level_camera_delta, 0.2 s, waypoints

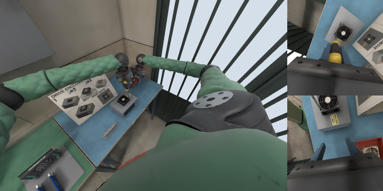R -70 602 650, -26 91 -34, -81 -1 58, 66. L -128 511 513, 1 100 -1, -95 1 32, 29. Base. Head -38 50. Camera 766, 0 77 64, 100 0 0

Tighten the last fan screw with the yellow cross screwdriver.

R500500500 L500496501500500500471 B500500500
